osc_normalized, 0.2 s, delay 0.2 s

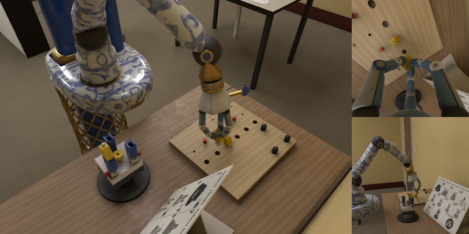R 563 105 119, 28 0 -96, 50 -85 15, 13, tips 0 -18 146, 8 5 143, -14 9 147. Base. Camera 873 -322 704, -54 45 -71, 66 75 -2

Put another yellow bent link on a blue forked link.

[-0.093, -0.216, 0.237, 0.010, -0.003, -0.025, 1.00, 0.000, 0.016, -0.009, -0.017, -0.012, -0.013, 0.015, -0.011, -0.015, 0.000, 0.000, 0.000]
